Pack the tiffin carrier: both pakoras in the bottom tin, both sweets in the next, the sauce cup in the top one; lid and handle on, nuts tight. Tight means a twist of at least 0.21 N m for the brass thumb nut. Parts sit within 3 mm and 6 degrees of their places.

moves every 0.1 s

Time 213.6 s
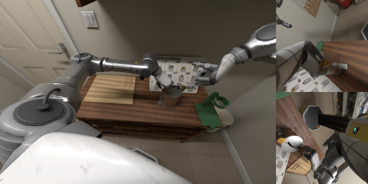C551 R568576339440557556468547418071t509490633i516608636m506547581r489543571e643532257 L544619353522594526424500564022t514476634i516422636m506454580r489457572e429572355 E525551

R504519516460542502500e486490523 L499499499
R505517514462541501500e487491520
R506515513463540500500e486490520
R507513513465539500500e485489520
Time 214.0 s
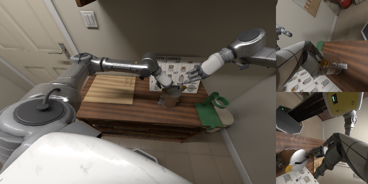C551 R572585346470586541421501439071t509490633i516608636m506547581r489543571e637527266 L544619353522594526424500564022t514476634i516422636m506454580r489457572e428571355 E525551

R508510513467538499500e486489517
R508507513470537499500e486489516
R508504513473535499500e487490514
R509502513475533499500e488492512
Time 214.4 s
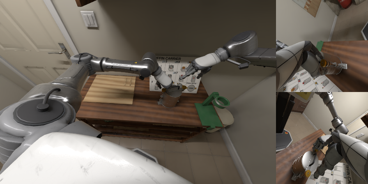C551 R576590351485598509401485493071t509490633i516608636m506547581r489543571e631522272 L544619353522594526424500564022t514476634i516422636m506454580r489457572e428571355 E525551

R508501513478531499500e488492512
R508499512481528499500e489493511
R508498511483525499500e489493510
R508497511486523499500e490494509
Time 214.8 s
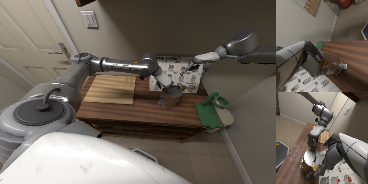C551 R580590355484598485408491538071t509490633i516608636m506547581r489543571e627518276 L544619353522594526424500564022t514476634i516422636m506454580r489457572e428571355 E525551

R507497510489520500500e491495509
R505496508491516500500
R504497507493513500500
R503497505495510500500
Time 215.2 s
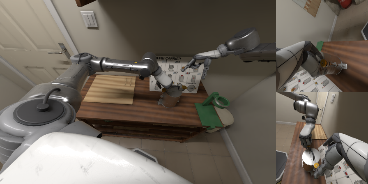C551 R582589359479594475420498560071t509490633i516608636m506547581r489543571e624515278 L544619353522594526424500564022t514476634i516422636m506454580r489457572e428571355 E525551

R502498502498506499500
R501499500499502499500
R500499499500500500500
hold
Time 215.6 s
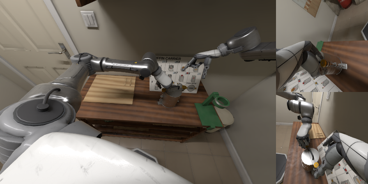C551 R583588360478594473424500564071t509490633i516608636m506547581r489543571e624515278 L544619353522594526424500564022t514476634i516422636m506454580r489457572e428571355 E525551

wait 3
R499499498
hold
hold
R499505499t500503501i500502500
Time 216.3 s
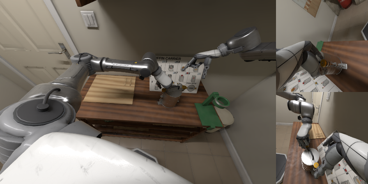C551 R583588360478594474423500564071t509490633i516608636m506547581r489543571e624515278 L544619353522594526424500564022t514476634i516422636m506454580r489457572e428571355 E525551

R499512499t501506501i500499500
R499522499t501509501i500495500
R499528499t502510500i500491500
R500531498t501509500i500490500
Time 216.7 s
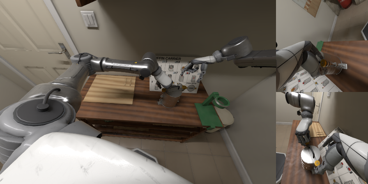C551 R582598360478594473423500564057t510501634i516601636m506547581r489543571e624520279 L544619353522594526424500564022t514476634i516422636m506454580r489457572e428571355 E525551

R500529499t501509500i500490500
R499522498t501509500i500490500
R499514498t502510500i500489500
R499506499t501509500i500490500
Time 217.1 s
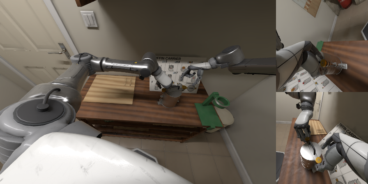C551 R582607360478594474423500564039t512512634i516587636m506547581r489543571e625526281 L544619353522594526424500564022t514476634i516422636m506454580r489457572e428571355 E525551

Rt501509500i500489500
Rt501509500i500495500
Rt500499500
Rt500505499i501490498m500500499r500500499
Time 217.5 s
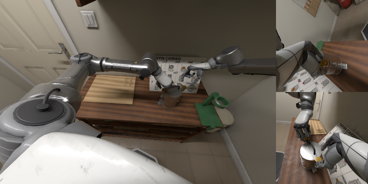C551 R582607360478594474423500564029t513518634i516581636m506547580r489543571e625526281 L544619353522594526424500564022t514476634i516422636m506454580r489457572e428571355 E525551

Rt500498500i500497500m500501500r500501500
Rt501503500
Rt500503500i500499500m500500501
R500500498t501514498i501487497m500500498r500500498
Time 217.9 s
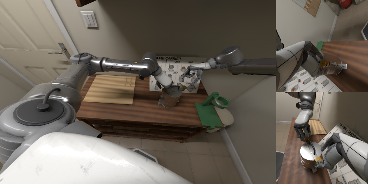C551 R582607360478594474423500564025t514521634i517577636m506547580r489544571e625526281 L544619353522594526424500564022t514476634i516422636m506454580r489457572e428571355 E525551

R500507498t500502500i499501500m501500500r500499500 L501500499
R501515498i499505501m500500501 L503501500500501499500
R501520499t499495501
R500521499500501499500
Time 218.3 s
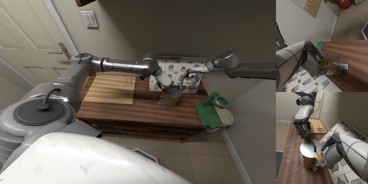C551 R583614360478594473423500564023t514524634i516578636m507547581r489543571e625530282 L545619353523594526424500565022t514476634i516422636m506454580r489457572e429572355 E525551

R500518498
R499513498
R500507499501500500500
hold
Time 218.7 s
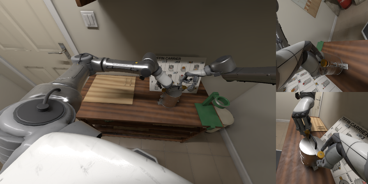C551 R583619360478594474424500565023t514523634i516578636m507547581r489543571e625534282 L545619353523594526424500565022t514476634i516422636m506454580r489457572e429572355 E525551

R500499499
hold
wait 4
L501499498
hold
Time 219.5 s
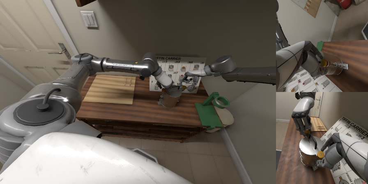C551 R583619360478594474424500565023t514523634i516578636m507547581r489543571e625534282 L545619353523594526424500565022t514476634i516422636m506454580r489457572e429572355 E525551

hold
hold
Rt501505500i500495500 Lt501497500i500505500
Rt501506500i500494500 Lt501495500i500506500
Rt501506500i500494500 Li500506500
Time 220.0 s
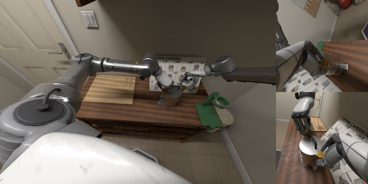C551 R583619360478594474424500565018t515527634i516575636m507547581r489543571e625534282 L545619353523594526424500565018t515474634i516425636m507454580r489457572e429572355 E525551

Rt501505500i500494500 Lt501496500i500507499
R500499499500501501500t501504500 L500499499500501500500t500501500i500503499
Rt500502500i500496499m500500499 Lt500497499i500505499m500500499r500500499
R500500498500501500500t500506498i501492497m500500497r500501498 L500499498500501500500t501492498i501507498m500500497r500500497
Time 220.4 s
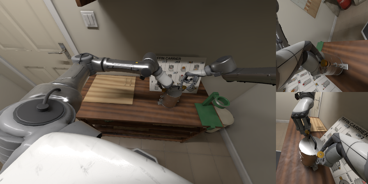C551 R583619360477594474424500565013t515530635i516571636m507547581r489543571e626534282 L545619353523594525425501566014t515472634i517430635m507453580r489457572e429572355 E525551

R500500498500503500500t501510497i502489496m500500496r500500497 L499499499500503500500t501489497i502510497m500500496
R500499498500507500500t501510497r500500497 L499499499500508500500t500490498r500500497
R500498498500513500500t500510497i501488497m500500497r500500497 L499499499500513500500t501490498i501510498m500500497r500500497
R501498497500522500500t501510497m500500497r500500497 L499499500500521500500t501490498m500500497r500500497
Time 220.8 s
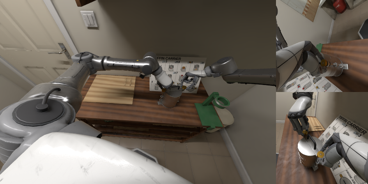C551 R583619360475594476432500573011t515531634i517570635m507547576r489543568e627533280 L545619353526594523432501573012t515470634i517432635m507453576r489457568e430570355 E525551

R501499496500530500500t501510497m500500497r500500497 L498499500501529501500t501490498m500500497r500500497
R501499496500533500500t501510497m500500497r500501497 L499499501500534500500t500491498i501510497m500500497r500499497
R501499496500534500500t501510498m500500497r500501497 L500499501500535500500t500491498m500500497r500499497
R501499496500534499500t501510498m500500497r500501497 L500499501500534501500t500491498m500500497r500499497
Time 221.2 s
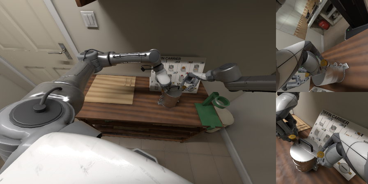C551 R583619360467594490471500596011t515531633i516570635m507547573r489544564e633526272 L545619353534594510472500596011t515470634i516431635m507453572r489456564e439569358 E525551

R500499496500534499500t501510498m500500497r500501497 L500499502500534501500t500491498m500500497
R499499496500534499500t501510497m500500497 L500499502500534501500t500491498m500499498r500499498e541494503
R499499497500534500500t501510497m500501498r500501498e492489506 L500499502501534501500t500491498i502511497m500499498
R499499497500534500500t501510497m500501498r500502499e495499506 L501499501501534501500t500491498m500499499r500498499
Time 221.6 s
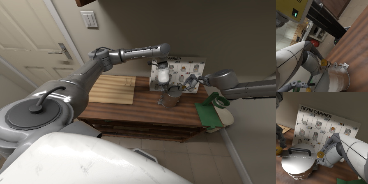C551 R583619360466594504514500599011t515531634i516570635m507547569r489545561e631519271 L545619353535594494515500599012t515469634i516431635m507453569r489455561e453567359 E525551

R499499496500535499500t501511497i502490497m500501499e498508506 L501499501501534501500t500491498m500499499
R498499496500534498500t501512497e499519509 L502499501501534501500t500492498e543489497
R498499497500532498500t501512497e496520513 L502499501501532501500t500491498e541478497
R498499497500521499500t500512497 L501499500501521501500t500491498
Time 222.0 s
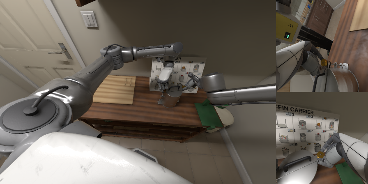C551 R583619359473594522564500577012t515531634i517569635m507548568r489547560e631524273 L545619354527593477564500577012t515469634i517431635m507451568r489453561e469562358 E525551

Rt501512497 L500499500t500492498
Rt500511497 Lt500492498
Rt500511497 Lt500492498
Rt500510497i501489497 Lt500492498
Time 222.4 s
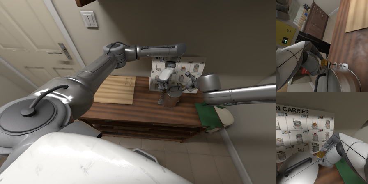C551 R583619359475594524569500572011t515532634i517570635m507548568r489547560e630525274 L545619354525594475569500572012t515469634i517431635m507451568r489453561e471560358 E525551

Rt500510498 Lt500492498
Rt500510498 Lt500492498
R499499499t500510498 Lt500492498
Rt500510497 Lt500492498
Rt500510497 Lt500492498
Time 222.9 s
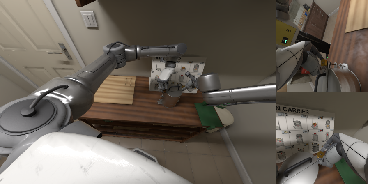C551 R583619359475594524569500572012t515531634i517571636m507548568r489547560e630525274 L545619354525594476569500572013t515470634i517430635m507451568r489453561e471560358 E525551

Rt500505499i501494499 Lt500496499i501506498
Rt500500501i500499500 Lt500501500i500501500
Rt500499500i500501500 Li500499500
R499499500500499500500 Lt500501500
Rt500499500i500501500 L499499499500499500500t500501500i500499500
R500499499500498500500t500499500 L499499499500498500500t500501500
R500499499500495500500t499495500i500505500m500500501 L499499498500494500500t499505500i500495500m500500501
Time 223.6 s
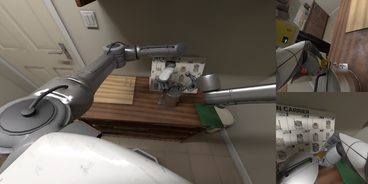C551 R583619359475594523568500574015t515529634i516572636m507548568r489547560e630525274 L545619354525594476568500573015t515471634i517428636m507451568r489453561e471560358 E525551

R501500499500489500500t499495500i500505500m500499506r500498505 L499499498500489500500i500493500m500501506r500502505e492498502
R501499500500478500500r500499505 L498499498500478500500i500495500m500502508r500501506
R500499501500465500500i500502500m500500506r500499506e510499486 L498499497500465500500m500502508r500501506
R501498502500457501500t500499500m500500506r500499505 L497499496500457499500m500500506r500501506
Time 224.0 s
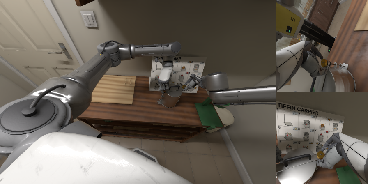C551 R583619359469594514542500591022t514524634i516577636m507547574r489546565e633524270 L545619354530594486542500591022t514476634i517422636m507454575r489455566e461560359 E525551

R500498502500454501500m500500506r500499505 L497499496500454499500m500499504
R500498502501453501500m500499504r500498504 L498499497500453499500m500500502r500501503e452499500
R499498503501453501500m500500502 L499499497499453499500m500500502
R500498503500454501500e477503530 L499499497500454499500
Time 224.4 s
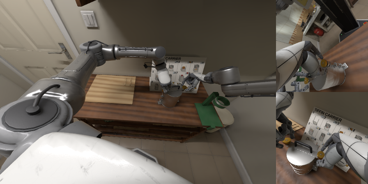C551 R583619360467594495484500599022t514524634i516578636m507547580r489544571e631521273 L545619354533594506484499599022t514476634i517422636m507453579r489456571e442559360 E525551

R498498502500454501500e477517533 L499499496500454499500r500500501
R498499501500455500500e480533531 L501498496500456498500e473498495
R498499501499457500500e479543531 L502499494500458498500e480525493
R499500500499463500500 L502499494500463498500e489537492
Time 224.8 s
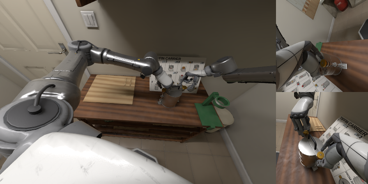C551 R583619360479594474422500562022t514524634i516578636m507547580r489543571e623531284 L545619353520594526422499563022t514476634i517422636m507453580r489456571e431559358 E525551

R498500499499478500500e483527519 L501498497500478497500
hold
L500499498501499499500
hold
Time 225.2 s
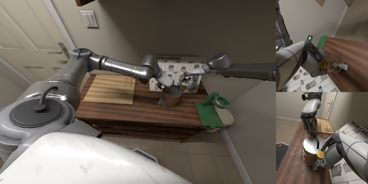C551 R583619360484594470411500546022t514524634i516578636m507547580r489543571e619537288 L545619353516594530412501547022t514476634i517422636m507453580r489456572e429566356 E525551

hold
hold
Rt501502500i500497500 Lt500499501i499503500
R500499499t501505500i500495500 L500499500t501495501i500505500
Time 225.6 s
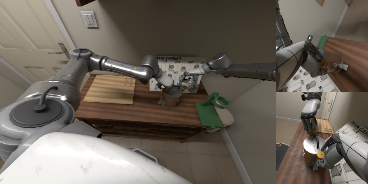C551 R583619360484594470411500546022t514524634i516577636m507547580r489543571e619537288 L545619353516594530412500547022t514476634i517423636m507453580r489456572e429566356 E525551

R500499499499501500500i500495500 Lt501496500i500506500
Rt501504500i500495500 L500499500501500500500t501494500i500506500
R500499498500501500500t501504500i500495500 L500499499501501500500t500498499i500502499
R500499498i500495500 Lt500494499i500504499m500500499r500500499
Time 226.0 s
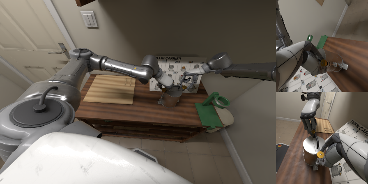C551 R583619360484594469412501547014t515529634i517572636m507547580r489543571e619537288 L545619353516594531412500547014t515471634i516429636m507453580r489456572e429566356 E525551

R500499499500501500500t500501499i500497499 L500499499500501500500t501491498i501508498m500500496r500500497
R500499499500503500500t500505499i501493498m500500499r500500499 L500499499500503500500t500494499i500505499
R500499498500508500500t500509498i501490497m500500496r500500497 L500499499500507500500t500493499i500505499m500500496r500500497
R501499498501513500500t500511497i501489497 L499499499500513500500t500493499m500500497r500500497
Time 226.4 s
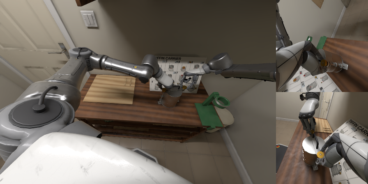C551 R583619360482594470415501552012t515530634i517570635m507547579r489543570e621536287 L546619353518594530414500552013t515470634i516430635m507453576r489456568e429564356 E525551

R501499497501521500500t501512497i501489497m500500497r500500497 L498500499500522501500t501492499i501506499m500500497r500500497
R501499497500529500500t501512497m500500497r500500497 L498500501500529501500t500492498i501507498m500500497r500500497
R501499496500533500500t501512497m500500497r500500497 L499499501500532501500t500492498i501509498m500500497r500500497
R501499496500534500500t501511497m500500497r500501497 L499499501500533500500t500491497i501510497m500500497r500499497
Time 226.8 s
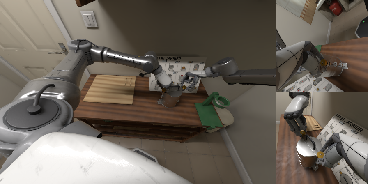C551 R583619360474594477435501576012t515530634i516569635m507547575r489543566e628530278 L545619354526594523435499576011t515469634i516430635m507453573r489456565e432556359 E525551

R501499496501534500500t501511497i502489497m500500497r500501497 L499498501499534500500t500490497i502511497m500500497r500499497
R500499496501534500500t501511497m500500497r500501497 L499498501499534501500t500489497i502511497m500499497
R500499496500534500500t501511497m500500497r500501497 L500498501500534501500t500490498i502512497r500499498
R499499496500533500500t500511497m500500497 L500498501500534501500t500490498m500499498
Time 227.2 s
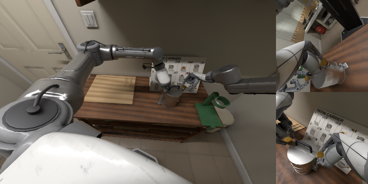C551 R583619360466594494485501599012t515530634i517569635m507547571r489545562e632523271 L545619354535594506485500599011t515469634i517430635m507452569r489455561e443559360 E525551

R499499496500533499500t500511497m500501497r500501498 L500499501500534501500t500490498r500499499
R498499497500534499500t500511498r500502499e492488506 L500499501500534501500t500490498e543500500
R498499497500534499500t500511498e494499508 L500499501501534501500t500490498
R498499497500533499500t500512497e498510507 L501499501501534501500t500490497
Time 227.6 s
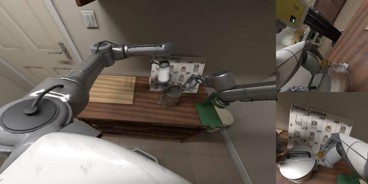C551 R583619360467594511534501594012t515530634i517569635m507548568r489547560e631519271 L545619354533594488533500594012t515469634i516430635m507452568r489454561e458560360 E525551

R497500497500533499500t500512497e499519509 L502499501501534501500t500490497
R497499497499532499500t500512497e496521513 L501499501501531501500t500490497i502511497
R498499497499520499500t500512497 L501499500501520501500t500490498
Rt500512497 Lt500491498
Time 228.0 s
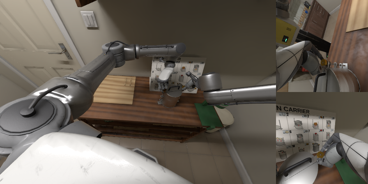C551 R583619359474594523568501573012t515530634i517569635m507548568r489547560e631526274 L545620354526594476568500573011t516468634i517430636m507452568r489454561e471559358 E525551

R498499499500501499500t500511497 Lt499491498
Rt500511497 Lt499491498
Rt500511497 Lt499494498i501509497
Rt500511497 Lt499493498i501510497
Rt500511497 Lt499492498i501511497
Rt500511497 Lt499491498i501512497
Rt500508498i501492498 Lt499493499i501509498
Rt500503499i500497499 Lt500498499i501503499
Rt500499500i500501500 Lt500501500i501500500
Li500499500
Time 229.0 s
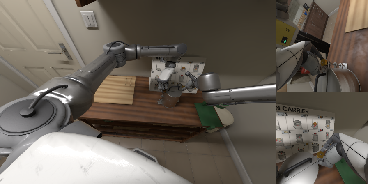C551 R583619359475594523569501573014t515530634i517571635m507548568r489547560e630526274 L545620354525594476569500572013t515469634i517428635m507452568r489454561e471559358 E525551

Rt500499500 L499499499500499500500t500501500
R500500499500499500500t500499500i500501500 L499499499500498500500t500501500i500499500
R500500500500497500500t499497500i500503500 L499499499500497500500t499503500i500497500
R500499500500491500500t499495500i500507500m500499504r500499503 L498499499500492500500t499506500i500494500m500501504r500501503
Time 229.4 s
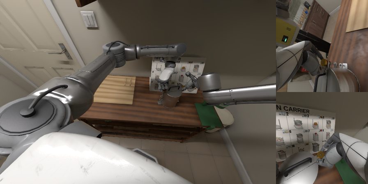C551 R583620360474594522566501575017t515528634i517573635m507548568r489547560e631526274 L545619354526594477566500575017t515471634i517426635m507452568r489454561e471559358 E525551

R500499500500484500500i500505500m500499506r500497507 L498499498500484500500i500495500m500501506r500501506
R500499501501472500500m499500507r500497507e509499487 L497499497500471500500i500498500m500500506r500501506
R501499502501460501500m499500507r500498507 L497500497500460500500m499500507r500501506
R500498502500454501500m500500506 L497499497500455499500m499500506r500501505e451502503
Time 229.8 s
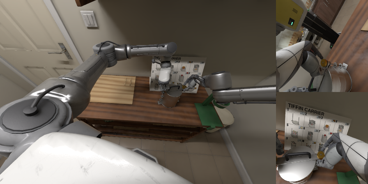C551 R583620360467594508526501596022t514524634i517578635m507547577r489544569e634525269 L545619354532594492526499597022t514476634i517423635m507453576r489456568e459560360 E525551

R500497502500453501500m500500502r500500503 L498499496500453499500m500501505
R499498502501453501500m500500502 L498499496500453499500m500500502e453496499
R500498502501453501500m500500502 L499499497500453499500m500500502e458493498
R499498502500454501500e475509533 L499499497500454498500
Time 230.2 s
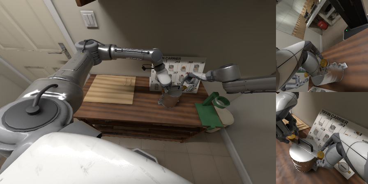C551 R583619360468594489467500595022t514524634i517578635m507547579r489544571e629521275 L545619354530594513467498594022t514476634i517423635m507453579r489456571e440557360 E525551

R498497503500455501500e478524532 L500499496500456498500m500500501r500500501
R497499501499456501500e481540531 L501499495500457498500e477511495
R498500500499458500500e479549530 L502499494500458498500e485536492
R499500499499470500500 L502498495500470497500
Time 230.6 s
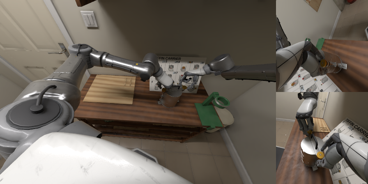C551 R583619361482594471415500552022t514524634i517578635m507547580r489544571e621533286 L545619353516594529414499552022t514476634i517423635m507453580r489456572e430561357 E525551

hold
L500499498501497499500
R500499498
hold
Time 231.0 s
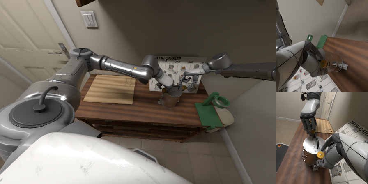C551 R583619360484594470412500547022t514524634i517578635m507547580r489544571e619537289 L545619353516594531411500546022t514476634i517423635m507453580r489456572e429565357 E525551

hold
Lt500499500
R500499498t500503500i499496500 Lt501496500i500504500
Rt501504500i500495500 L499500499t501495500i500505500
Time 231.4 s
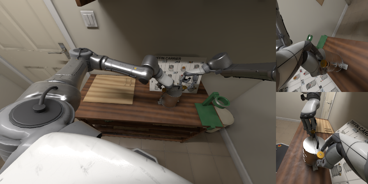C551 R583619360484594469412500547020t514525634i516576636m507547580r489544571e619537288 L545619353516594531411500546019t515474634i517424636m507453580r489456572e429565356 E525551

R500499498i500495500 L499500500500501500500i500505500
Rt501503500i500494500 Lt501496500i500505500
Rt501503500i500495500 L500499499500501500500t501497500i500505500
R500500498500501500500 L500499498500501500500t501496500
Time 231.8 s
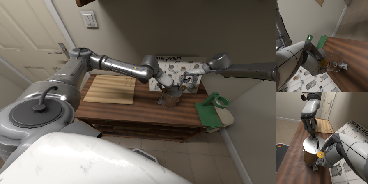C551 R583619360484594469412500547014t515529634i516571636m507547580r489544571e619537288 L545619353516594530412500548013t515470634i517429636m507453580r489456572e429565356 E525551

R500500498500503500500t501503500i500500499 L500499498500503500500t500498499i500503499r500500499
R500499498500508500500t500501500i500496499 L499499499500507500500t500493498i500507497m500500498r500500497
R501499498500513500500t500505499i501491498m500500498r500500499 L499499499500513500500t501489497i502511496m500500496
R501499497500521500500t501509498i502487497m500500496r500500497 L499499500500522500500t501490498i502511497r500500497
